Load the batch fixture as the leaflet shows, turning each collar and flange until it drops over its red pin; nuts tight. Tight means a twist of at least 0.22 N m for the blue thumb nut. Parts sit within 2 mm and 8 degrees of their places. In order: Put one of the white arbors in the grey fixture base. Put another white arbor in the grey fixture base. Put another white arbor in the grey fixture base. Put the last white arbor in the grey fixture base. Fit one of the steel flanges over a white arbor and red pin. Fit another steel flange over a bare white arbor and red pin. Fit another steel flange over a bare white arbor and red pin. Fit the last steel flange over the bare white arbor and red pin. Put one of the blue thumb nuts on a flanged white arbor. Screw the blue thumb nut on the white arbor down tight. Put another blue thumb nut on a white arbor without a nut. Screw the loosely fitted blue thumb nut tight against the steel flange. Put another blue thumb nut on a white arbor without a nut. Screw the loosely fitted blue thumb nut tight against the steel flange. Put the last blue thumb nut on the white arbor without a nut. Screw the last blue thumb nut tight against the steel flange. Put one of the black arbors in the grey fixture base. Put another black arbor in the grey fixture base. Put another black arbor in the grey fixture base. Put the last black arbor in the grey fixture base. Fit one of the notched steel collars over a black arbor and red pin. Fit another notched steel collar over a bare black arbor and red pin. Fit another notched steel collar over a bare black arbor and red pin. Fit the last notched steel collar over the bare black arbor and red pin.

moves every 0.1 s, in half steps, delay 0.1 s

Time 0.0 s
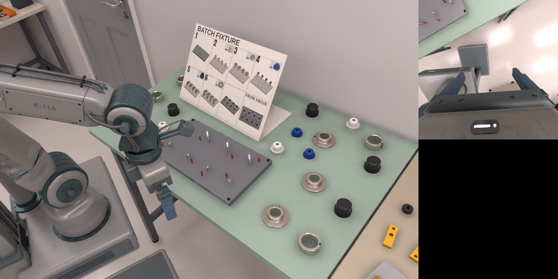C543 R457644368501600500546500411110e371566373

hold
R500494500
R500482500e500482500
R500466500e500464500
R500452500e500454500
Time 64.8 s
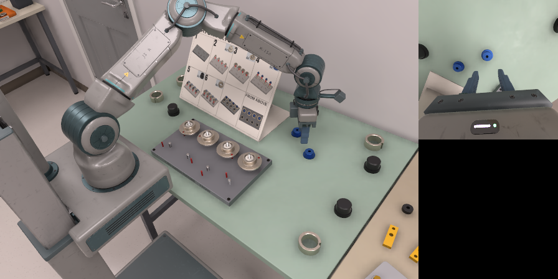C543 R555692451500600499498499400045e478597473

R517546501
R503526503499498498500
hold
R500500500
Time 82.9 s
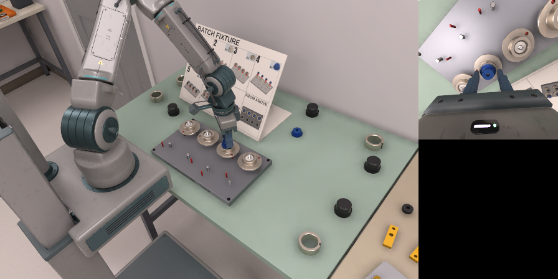C543 R493695458501600500476501597041e437573487

R500500500501450502500e507492490
R500500500500406500500
R500500500500382500500
R499500498500378500500
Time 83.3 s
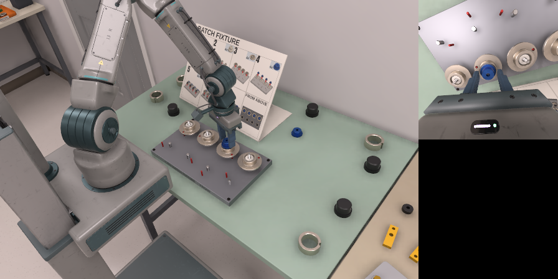C543 R493695458501600500420501561041e440570482

R500498500500378500500
R500498500500376500500
R500500500500376500500
R500500500501378502500
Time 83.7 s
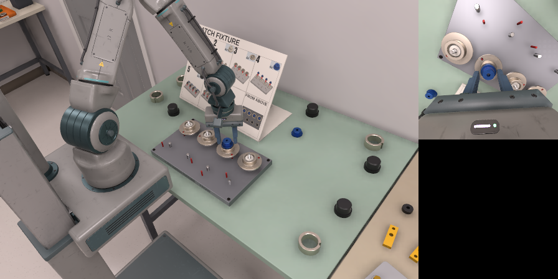C543 R493695457501600499401501487041e444564472

R500500500501378502500
R500500500500378500500
R500500500500378500500
R500498500501378502500
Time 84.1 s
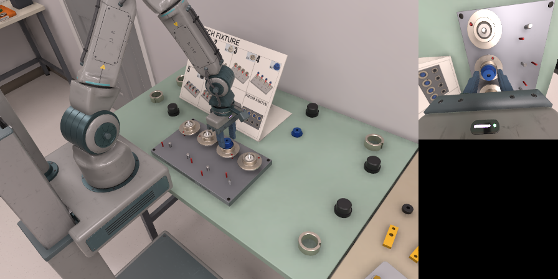C543 R493695457501600499448500415041e448560462

R500498500501378502500
R500500500500378500500e515492466
R498500501500378500500
R500500500500378500500
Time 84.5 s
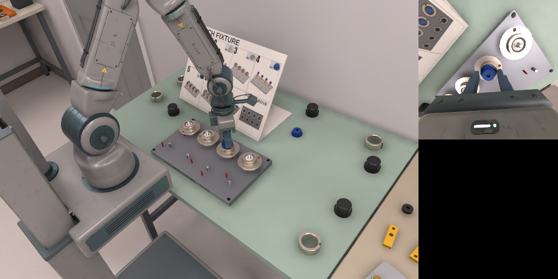C543 R493695458501600499534499406041e452558454

R499500498501378502500
R500500500501378502500
R500500500500378500500
R500500500500378500500
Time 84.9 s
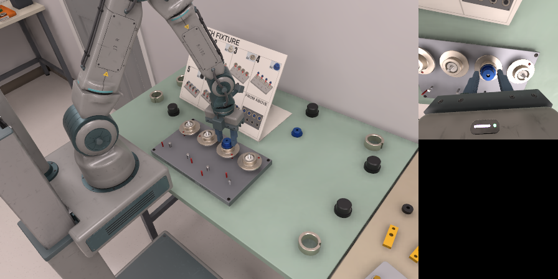C543 R493695458501600499595499468041e455557446

R500500500500378500500
R500500500501378502500
R500500500501378502500
R500500500500378500500e514502469
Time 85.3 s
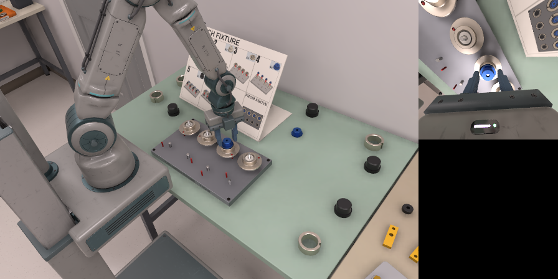C543 R493695458500600499584500554041e459557439

R500500500502378499500
R500500500500378500500
R501500498500380500500
R500500500501380502500
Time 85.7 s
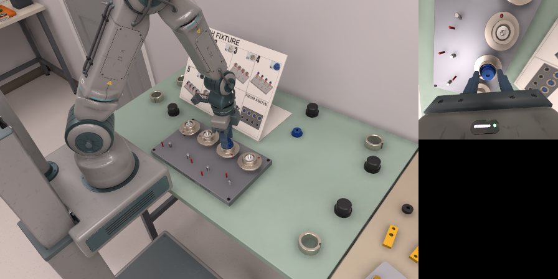C543 R493695457501600499511500599041e462558431

R500500500501378502500e516508464
R500500500500386500500
R500500500500428500500e512506471
R500500500500472500500
